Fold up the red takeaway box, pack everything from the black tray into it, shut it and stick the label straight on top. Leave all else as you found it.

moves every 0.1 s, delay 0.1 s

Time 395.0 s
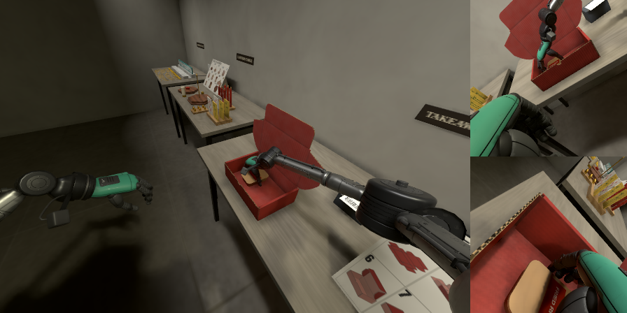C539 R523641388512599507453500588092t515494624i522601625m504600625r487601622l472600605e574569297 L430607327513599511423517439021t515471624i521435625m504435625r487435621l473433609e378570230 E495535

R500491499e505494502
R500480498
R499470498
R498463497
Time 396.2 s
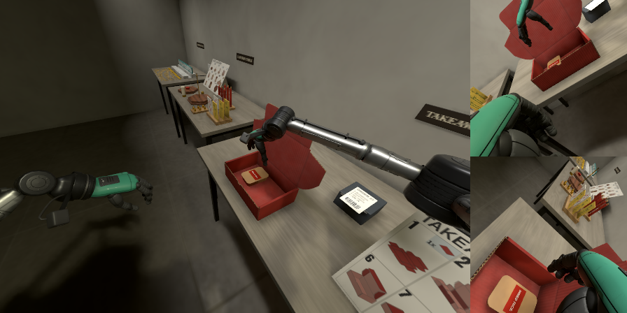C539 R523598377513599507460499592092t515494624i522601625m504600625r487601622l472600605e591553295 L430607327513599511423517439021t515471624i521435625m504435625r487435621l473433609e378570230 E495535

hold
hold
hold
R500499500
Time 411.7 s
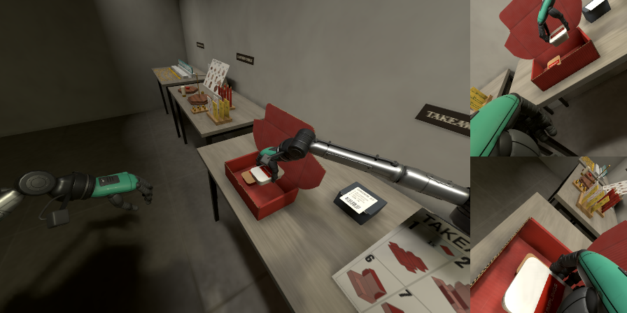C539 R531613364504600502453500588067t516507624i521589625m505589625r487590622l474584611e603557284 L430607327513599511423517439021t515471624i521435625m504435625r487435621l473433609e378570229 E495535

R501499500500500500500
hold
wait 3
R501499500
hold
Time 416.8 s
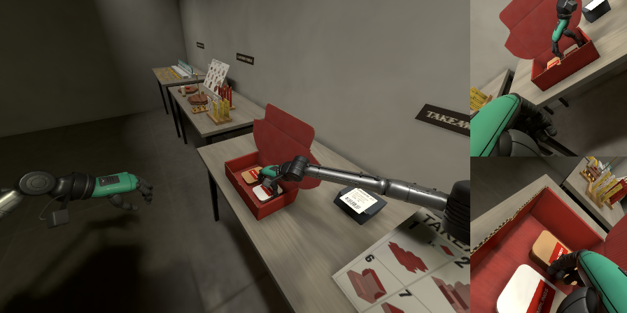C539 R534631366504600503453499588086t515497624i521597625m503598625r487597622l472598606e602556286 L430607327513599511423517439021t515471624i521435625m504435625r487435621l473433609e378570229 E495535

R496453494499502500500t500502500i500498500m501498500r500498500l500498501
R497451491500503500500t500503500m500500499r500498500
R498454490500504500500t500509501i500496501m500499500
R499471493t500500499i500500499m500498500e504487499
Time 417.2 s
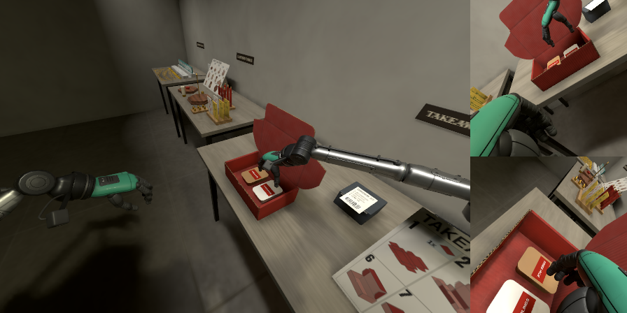C539 R533611363504600503456499590081t515500625i521595626m504596625r487595622l472596607e606549284 L430607327513599511423517439021t515471624i521435625m504435625r487435621l473433609e378570229 E495535

R499490497t500504500i500498500
Rt500509500i500495500m500496500
Rt500497500i500501500m500499500
Rm500501500
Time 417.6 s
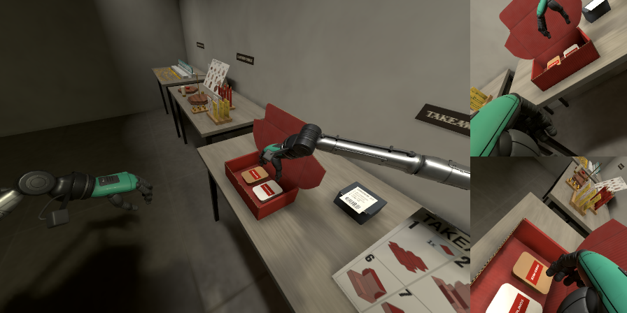C539 R533606362504600503458499591069t515508625i521591626m504593625r487595622l472596607e606547284 L430607327513599511423517439021t515471624i521435625m504435625r487435621l473433609e378570229 E495535

hold
R499489497500503500500t500500499i500501500m500499500r500497500l500497501
R498471490500506500500t500509500i500496500m500497500
R500458483500509500500t500503500m500495500r500496500l500497501
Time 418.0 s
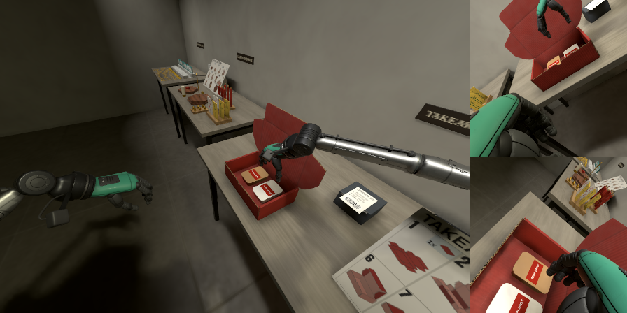C539 R532603361504600503461499592077t515502624i521594626m504593625r487593622l472594608e607546283 L430607327513599511423517439021t515471624i521435625m504435625r487435621l473433609e378570229 E495535

R503455478500511500500t500502500m500495500r500496500l500497501
R508457475499513500500t500502500i500496500m500495500r500495500l500496501
R514460473499514499500i500496500m500496500r500495500
R519464471499514499500t500503500i500496500m500496500r500496500l500497501
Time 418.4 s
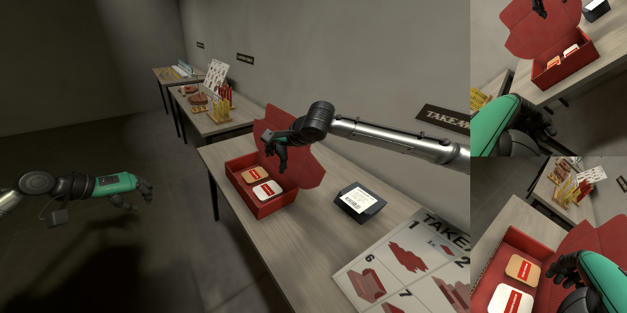C539 R535584351504600502477499597066t515507625i521588626m504587625r487588622l472589609e611540279 L430607327513599511423517439021t515471624i521435625m504435625r487435621l473433609e378570230 E495535

R524468469499515500500t500501500i500501500m500499500e515486480
R529473469499515500500t500507500i500497500m500498500r500498500l500498500
R533477470499515500500t500501500i500500499m500499500r500499500
R538482472499515500500t500506500i500496500m500497500r500498500l500498500
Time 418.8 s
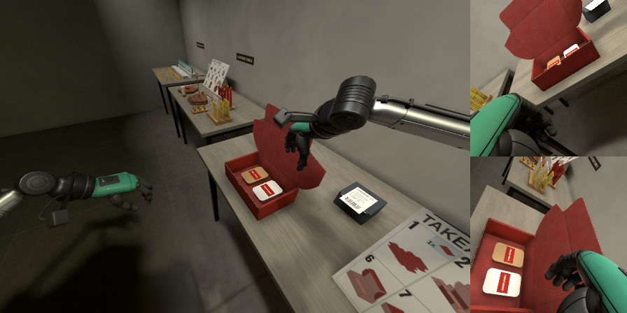C539 R544572339505600501496499600062t515509625i521587626m504585625r487585622l472587609e617536272 L430607327513599511423517439021t515471624i521435625m504435625r487435621l473433609e378570229 E495535

R543485477499515500500t500499500i500499500m500498500
R547488482499514500500t500501500i500498501m500499500r500497500l500497500
R549490485500514500500t500507499i500495500m500498499
R550491489500514501500t500501500i500498500m500498500
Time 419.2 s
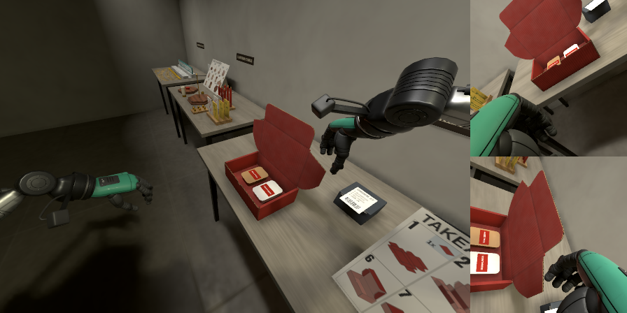C539 R562566329504600500518499598056t515512625i521584626m504583626r487583622l472585609e624535256 L430607327513599511423517439021t515471624i521435625m504435625r487435621l473433609e378570230 E495535

R549492493499513501500t500502500i500496500m500496500r500497500l500497500
R550494498499513501500t500502500i500495500m500495500r500495500l500495500
R552497502500512501500m500495500r500495500
R552500502501511500500t500504500i500495500m500495500r500495500l500495500e501503475
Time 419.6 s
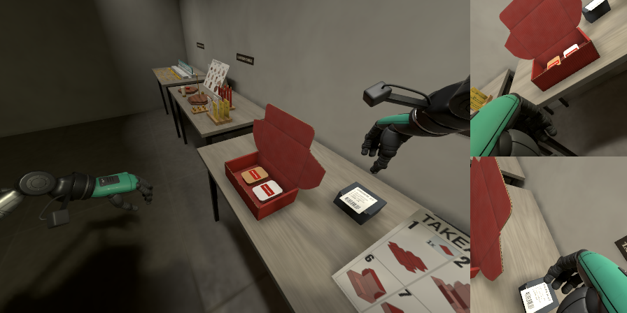C539 R586562326502600499540500592046t515516624i521578626m504578625r487578622l472579609e627534236 L430607327513599511423517439021t515471624i521435625m504435625r487435621l473433609e378570230 E495535

R550504501501511500500t500501500i500499500m500499500r500496500
R549507500500510500500t500506499i500496499m500499499r500495500l500496500
R549510498500509500500t500501500i500497500m500498500r500498500
R549511497501509501500t500504500i500495500m500496500r500497500l500497500e498502481
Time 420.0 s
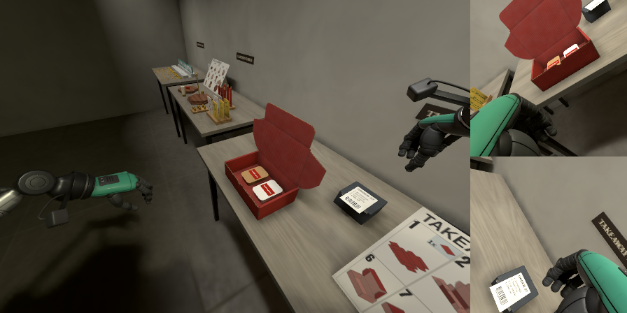C539 R605563326501600500552500585041t515519624i521574625m504575625r487574622l472575609e627535229 L430606327513599511423517439021t515471624i521435625m504435625r487435621l473433609e378570229 E495535

R550512496501509500500t500503500r500498500
R549513495500509500500t500504500i500497500m500496500r500497500l501498500
R547514494500508500500t500504499i500497499m500499500
R546516492501507500500t501509499i500494499m500498500l500498500
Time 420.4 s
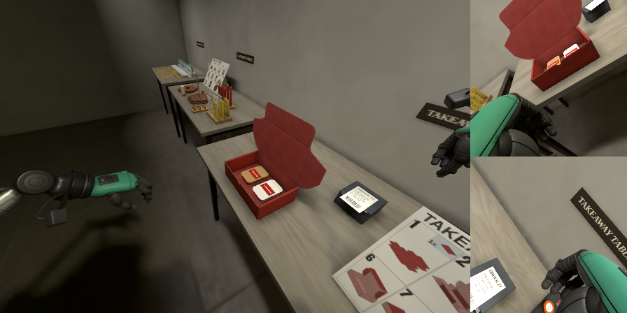C539 R630569323500600500564500576031t515524624i521569625m504570625r487570622l472572609e626534220 L430606327513599511423517439021t515471624i521435625m504435625r487435621l473433609e378569229 E495535

R545518491501507500500t500499500i500499500m499500500l500499500e498503489
R544520491500507500500t500505499i500497499m500498499
R544522491500506499500t499497501i500503501m500499500
R543524492500506499500
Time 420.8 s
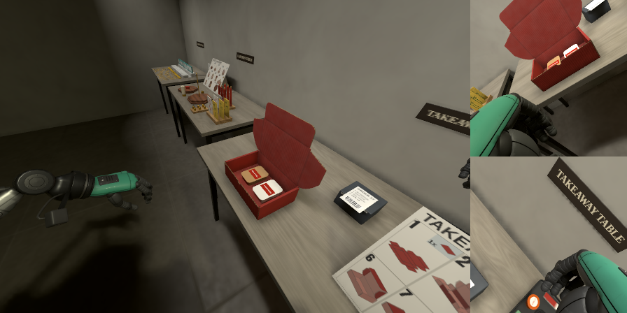C539 R649578320499600500572501570024t515528623i521565624m504569625r487569622l473571609e625535217 L430606327513599511423517439021t515471624i521435625m504435625r487435621l473433609e378569229 E495535

R542525493501506499500
R541527494501505499500
R540529493501505499500t500499500
R539530493500505499500
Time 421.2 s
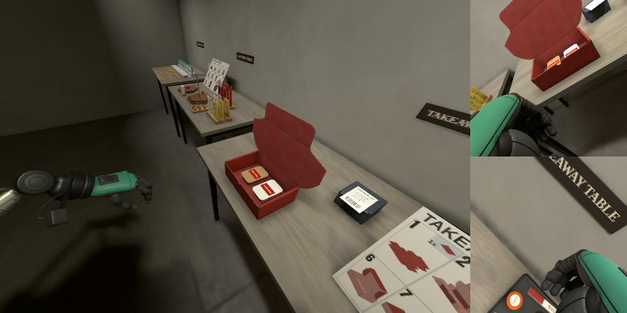C539 R668589316500600501577500564028t515526624i521568626m504569625r487569622l473571609e626535218 L430606327513599511423517439021t515471624i521435625m504435625r487435621l473433609e378570229 E495535

R538531493500505499500
R534532496501504499500
R529533498501503499500
R524532500501503499500
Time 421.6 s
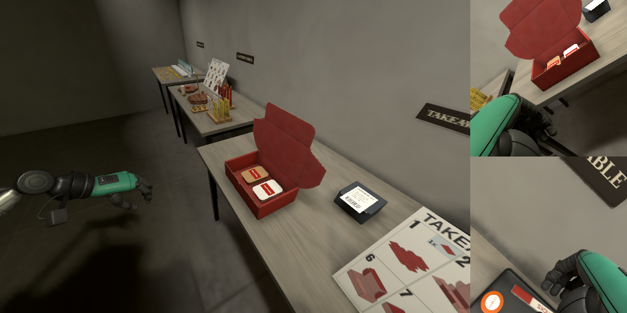C539 R684603313500600501581499558028t515525624i521568626m504569625r487569622l473571609e627536225 L430606327513599511423517439021t515471624i521435625m504435625r487435621l473433609e378569229 E495535

R520530501501503499500
R518529501
R516529501501501499500
R514529501
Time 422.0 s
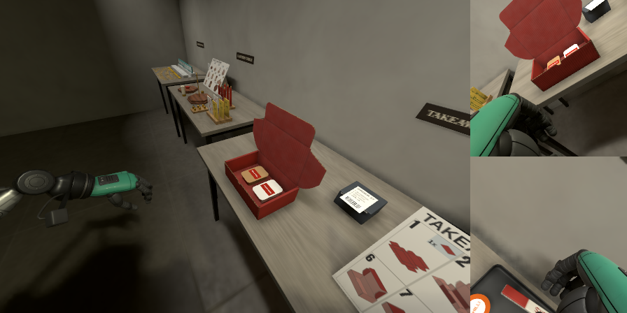C539 R692615313501600501583499556029t515525624i521568626m504569625r487569622l473571609e627537232 L430606327513599511423517439021t515471624i521435625m504435625r487435621l473433609e378569229 E495535

R512529502500501499500
R509525503500501499500
R506519503
R503511502
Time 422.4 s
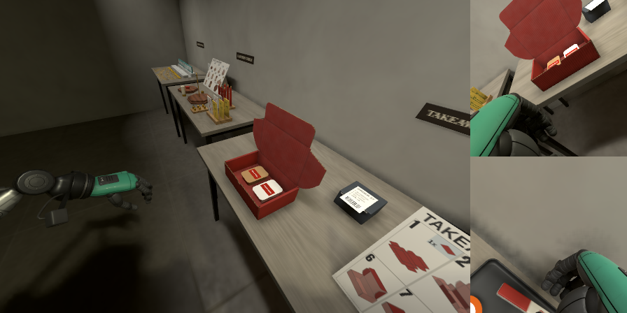C539 R698628313502600502584498555029t515525624i521568626m504569625r487569622l473571609e626541244 L430606327513599511423517439021t515471624i521435625m504435625r487435621l473433609e378569229 E495535

R501504501
hold
hold
R499504501500501500500
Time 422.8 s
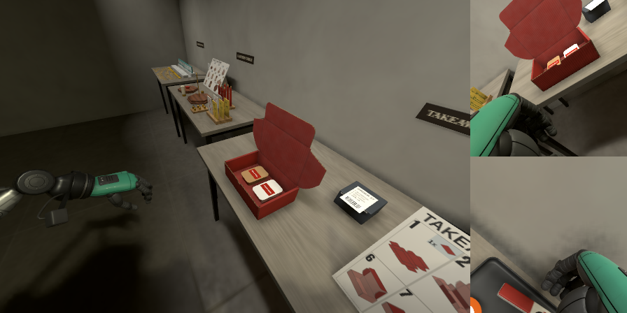C539 R699630314502600502584497555029t515525624i521568626m504569625r487569622l473571609e626542246 L430606327513599511423517439021t515471624i521435625m504435625r487435621l473433609e378569229 E495535

R498509504500502501500
R497513506499502501500
R496515507499503501500
R497513505
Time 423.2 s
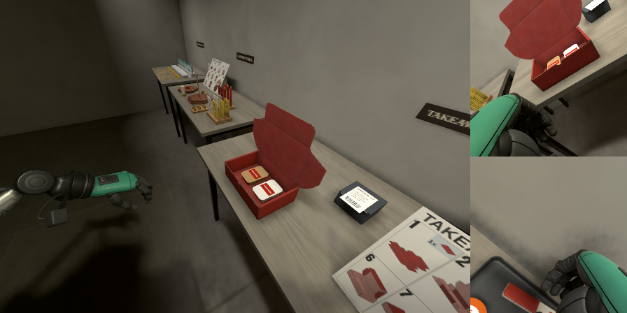C539 R697634316501600501585499552029t515525624i521568626m504569625r487569622l473571609e625545251 L430606327513599511423517439021t515471624i521435625m504435625r487435621l473433609e378569229 E495535

R499510503
R500508500
R500508500
R500508500
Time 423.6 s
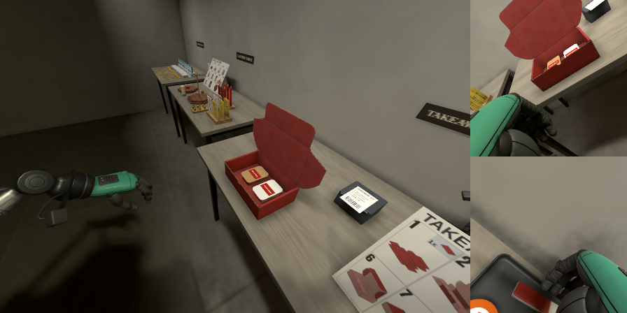C539 R697639317500600501586499551029t515525624i521568626m504569625r487569622l473571609e624547254 L430606327513599511423517439021t515471624i521435625m504435625r487435621l473433609e378570229 E495535

R500508500
R500507500
R500504500
hold
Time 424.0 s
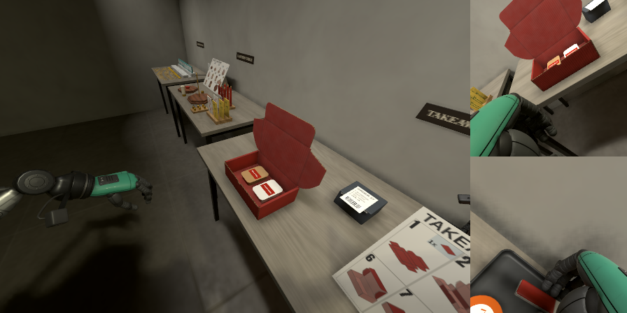C539 R697642317501600501586499551028t515525624i521568626m504567624r487569622l473571609e623549255 L430606327513599511423517439021t515471624i521435625m504435625r487435621l473433609e378569229 E495535

Rm500502502
hold
Rm499503502
R499503500t500501500i500498500m500502501r500499500l500499500
Ri500499500
R498504500499499501500t500503500i500497500m500500501r500497500l500497500
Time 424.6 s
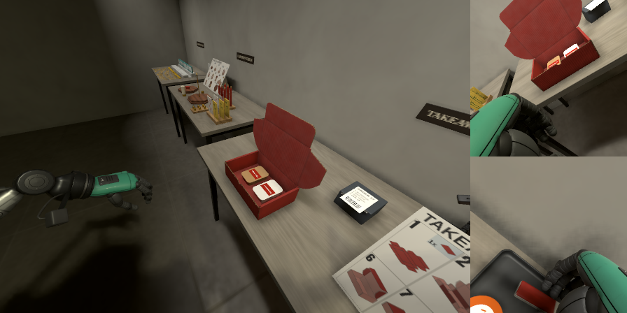C539 R697642317501600501586498551026t515526624i521567626m504566625r487569622l473570609e623549256 L430606327513599511423517439021t515471624i521435625m504435625r487435621l473433609e378570229 E495535

R497504499i500497499r500497500l500497500
R497504499t501508498i500495499m500499500
Rt501513497i500492498m500496499r500493500l500493500
Rt501513496
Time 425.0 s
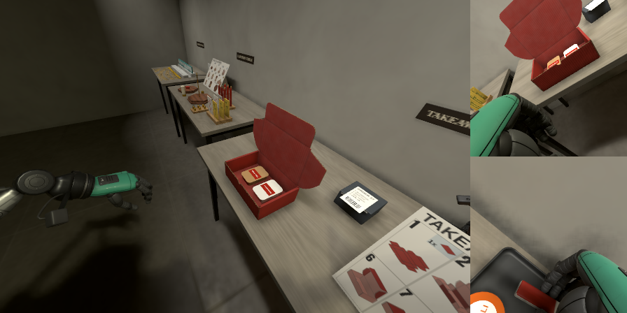C539 R697642317501600501586499552019t515530623i521563625m504565625r487565622l472566609e623549255 L430606327513599511423517439021t515471624i521435625m504435625r487435621l473433609e378570230 E495535

R499503500t501512497r500498499
Ri499494498m500497499r500497499l500498500
hold
Rt501512497i500493498r500498499
